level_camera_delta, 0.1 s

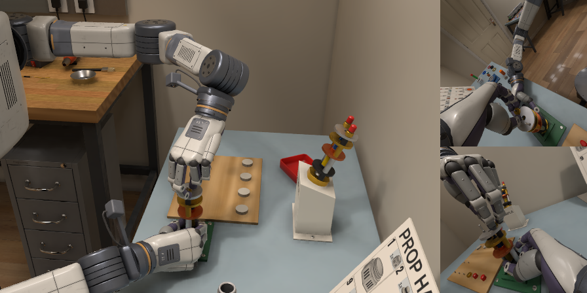R -57 611 745, 15 36 92, 99 -12 -12, 7, tips 22 31 124, 17 63 125, 6 43 72, -10 40 64, -21 39 58. L -56 508 734, -1 100 -1, 49 1 87, 15, tips 15 -32 124, 24 -61 125, 7 -62 125, -10 -42 56, -22 -42 51. Base. Camera 1475, 0 50 87, 100 -1 0

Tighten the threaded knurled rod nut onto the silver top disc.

R499513500498500502501t493499500i498500500m500500500r500500500l500500499 L501501499499450500499t500499500i500499500m500500500r500500503l500501504 B500500500
